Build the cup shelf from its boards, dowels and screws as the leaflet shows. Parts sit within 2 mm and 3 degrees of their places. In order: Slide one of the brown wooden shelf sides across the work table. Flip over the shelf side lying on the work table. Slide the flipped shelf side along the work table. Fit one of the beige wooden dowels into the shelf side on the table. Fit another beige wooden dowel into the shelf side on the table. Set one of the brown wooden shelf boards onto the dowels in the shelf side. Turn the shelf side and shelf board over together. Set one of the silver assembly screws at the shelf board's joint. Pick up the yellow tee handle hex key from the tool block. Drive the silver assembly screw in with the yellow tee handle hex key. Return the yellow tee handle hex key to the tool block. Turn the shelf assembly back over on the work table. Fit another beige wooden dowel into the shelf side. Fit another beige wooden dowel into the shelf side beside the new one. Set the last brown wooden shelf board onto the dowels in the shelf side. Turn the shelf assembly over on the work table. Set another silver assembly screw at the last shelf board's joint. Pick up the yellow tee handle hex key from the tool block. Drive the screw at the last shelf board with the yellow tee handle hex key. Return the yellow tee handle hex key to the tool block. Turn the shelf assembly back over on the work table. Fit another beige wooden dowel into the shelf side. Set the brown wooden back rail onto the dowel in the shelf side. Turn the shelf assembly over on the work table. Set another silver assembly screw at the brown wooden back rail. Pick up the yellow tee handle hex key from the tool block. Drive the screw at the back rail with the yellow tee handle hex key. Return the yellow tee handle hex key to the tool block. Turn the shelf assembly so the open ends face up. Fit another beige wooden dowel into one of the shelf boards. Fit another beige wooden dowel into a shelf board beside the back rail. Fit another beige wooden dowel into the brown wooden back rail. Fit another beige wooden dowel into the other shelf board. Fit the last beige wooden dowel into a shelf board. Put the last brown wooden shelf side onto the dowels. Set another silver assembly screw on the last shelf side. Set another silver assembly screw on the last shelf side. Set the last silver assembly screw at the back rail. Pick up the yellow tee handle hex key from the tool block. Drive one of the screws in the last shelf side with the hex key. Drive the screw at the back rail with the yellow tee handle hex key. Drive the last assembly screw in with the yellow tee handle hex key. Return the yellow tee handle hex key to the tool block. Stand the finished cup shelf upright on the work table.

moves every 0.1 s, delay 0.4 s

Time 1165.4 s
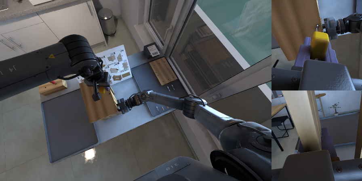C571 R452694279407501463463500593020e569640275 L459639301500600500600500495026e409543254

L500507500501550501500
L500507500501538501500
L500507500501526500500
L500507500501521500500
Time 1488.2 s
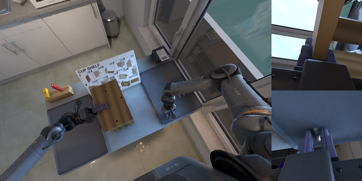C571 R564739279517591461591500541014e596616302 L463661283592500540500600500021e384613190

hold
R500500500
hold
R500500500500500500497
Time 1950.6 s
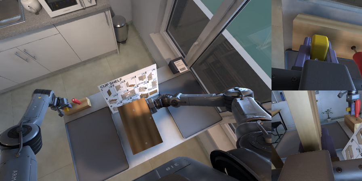C571 R501685277406497465465500594020e613622279 L375719294501600500592499539026e408604243

hold
hold
hold
hold
hold
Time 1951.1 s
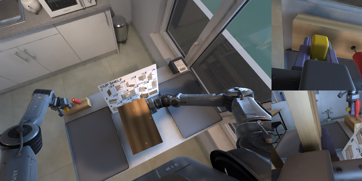C571 R501685277406497465465500594020e613622279 L375719294501600500592499539033e409604243

hold
L500499499
L500495499
L500488500
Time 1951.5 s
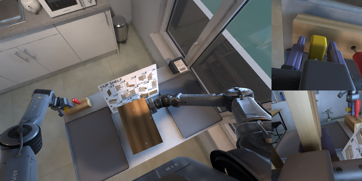C571 R501685277406497465465500594020e613622279 L375719294501600500592499539047e408604243

L500476500
L500466500
L499462500e473466488
L500466499
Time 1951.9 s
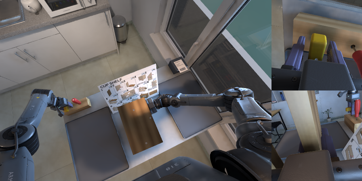C571 R501685277406497465465500594020e613622279 L375717294501600500592499539047e407603242

L500474499
L500483500
hold
hold
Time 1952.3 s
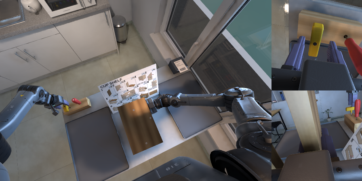C571 R501685277406497465465500594020e613622279 L375703294500600501592500539047e395590237

L500501499
hold
hold
hold
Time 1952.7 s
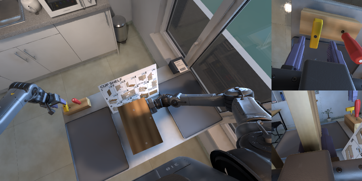C571 R501685277406497465465500594020e613622279 L375696294501600500592499539047e391584235

R499501500
R498501502 B498499500
R496501504 B496499500
R495501505 B494499500
R495501507 B492498500
R494500508 B491498501
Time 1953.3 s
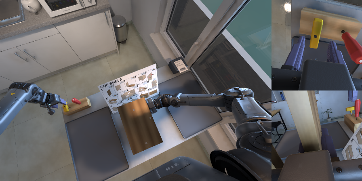C571 R501685277406497465465500594020e613622279 L375696294501600500592499539047e391584235

R493500509 B490498501
R492500510 B488497500
R491500511 B487496500
R491500512 B487497501
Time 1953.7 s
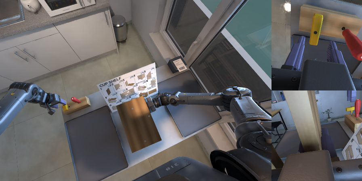C571 R497689277407497464464500593020e609627279 L373701290501600500592499540047e389589231

R491500512 B486497501
R490500513 B485496501
R489500513 B485496500
R490500513 B485496500
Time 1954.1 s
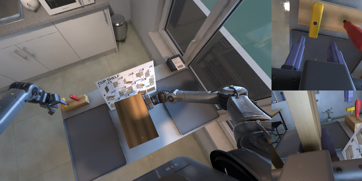C571 R496685285407497464464500593020e608623285 L375697293501600500591499541047e391585235

R490500514 B485496501
R490500513 B485497501
R490500513 B485497500
R490500512 B486497500
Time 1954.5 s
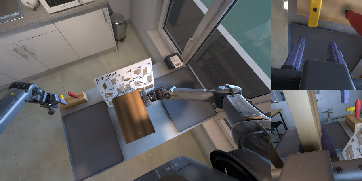C571 R489687288407497464464500593020e601627285 L373699291501600500591499540047e388587233

R491500511 B487497501
R492500510 B489497501
R493500509 B490497501
R493500508 B491498500
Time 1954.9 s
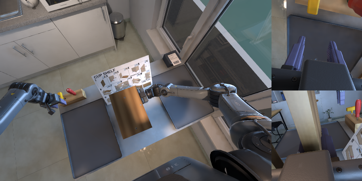C571 R486685298407497463463500593020e597625292 L373697295501600500591499541047e389585237

R494500507 B492498500
R495500505 B494498500
R497500504 B496499500
B498500500
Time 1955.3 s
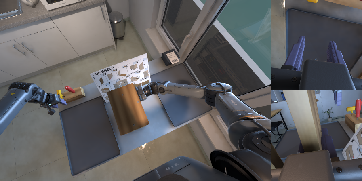C571 R483685300407497464464500593020e593625289 L373696293501600500592499540047e389584235

hold
hold
hold
hold
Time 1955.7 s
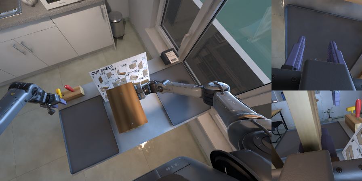C571 R481686298407497464464500593020e590626287 L373697289501600500591499540047e389585231

R500500500500500500500
hold
hold
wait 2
L501501500501501498500
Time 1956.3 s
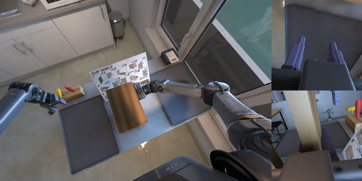C571 R481686298407497464464500593020e591626287 L373697289501600500591499540047e389585231

L502502501503503496500
L503503501506505493500
L505504501508507490500
L505504501509508490500
L507503502510508490500
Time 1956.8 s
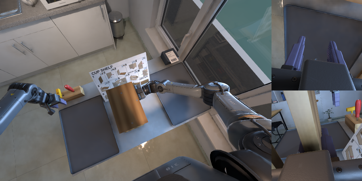C571 R481686298407497464464500593020e591626286 L373697290503600501592497539047e389585230

L509502502510508490500
L509501503511508491500
L510500504512509491500
L510499503512510492500
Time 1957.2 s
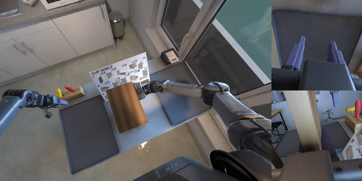C571 R481686298407497464464500593020e591626286 L375699290517598512594480528047e386587225

L511498504512509492500
L511497505513509493500
L512498504513510494500
L514497504513510494500
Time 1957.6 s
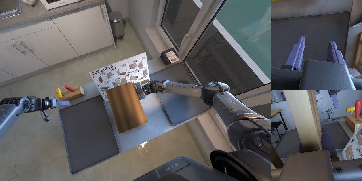C571 R481685298407496464464500593020e591626286 L380699292533591525592463510047e383589219

L515497504513509494500
L515497503513509494500
L516497503513509495500
L516497503512509495500
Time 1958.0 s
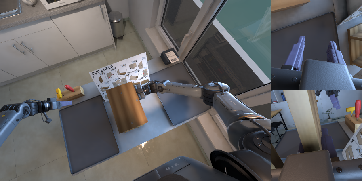C571 R481685298407496464464500593020e591626286 L385698294547581536588454488047e382592215

L517498502512509495500
L519498502514509496500
L520498501514509496500
L521499500513509495500
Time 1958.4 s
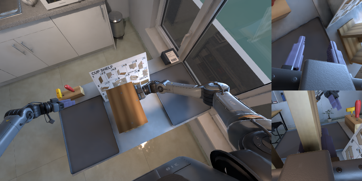C571 R481686298407496464464500593020e591627286 L392697295559569543581452466047e382596212

L523499501514509495500
L525500501514509496500
L526501500513508496500
L527502499513508496500
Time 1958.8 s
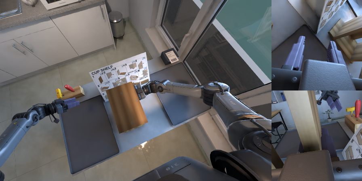C571 R481685298407496464464500593020e591626286 L400696296569555546571456446047e384601211

L529502497513508496500
L530502496513507495500
L532503495514507495500
L535504494514507495500
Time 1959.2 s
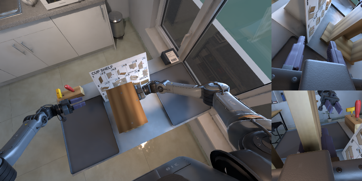C571 R481686298407496464464500593020e591627286 L412696296579540546560464428047e388607212

L538504493514507494500
L540505491514506494500
L542506490514505494500
L543506491514505494500
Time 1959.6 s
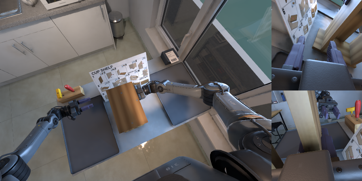C571 R481685298407496464464500593020e591627286 L426697294587525543549477416047e393614212

L543505496511504495500
L542503501507502496500
L537501505504501498500
L532500508
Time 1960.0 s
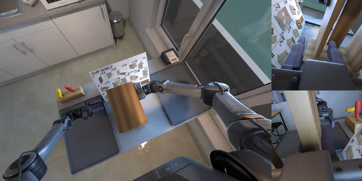C571 R481685298407496464464500593020e590627286 L444699290592508539539493408047e402624213

L527499510
L523499509
L522499508
L521500508
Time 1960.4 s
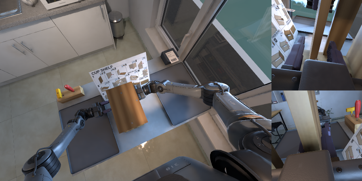C571 R481685298407496464464500593020e590627286 L462701291593500536536500407047e411630215

L517500506
L511501504
L505500502
hold
